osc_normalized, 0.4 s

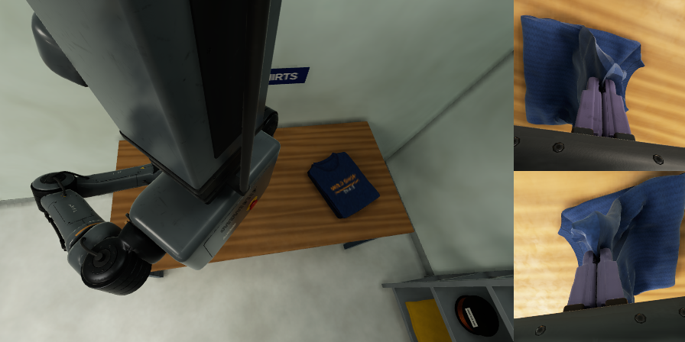R 364 -90 212, 0 0 -100, -63 -78 0, 5. L 216 16 212, 0 0 -100, 63 78 0, 5. Base. Camera -187 137 1271, 21 -40 -89, -80 -59 8

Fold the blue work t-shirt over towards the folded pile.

[0.000, 0.000, 0.000, 0.000, 0.000, 0.000, 1.00, 0.000, 0.000, 0.000, 0.000, 0.000, 0.000, 0.86, 0.000, 0.000, 0.000]
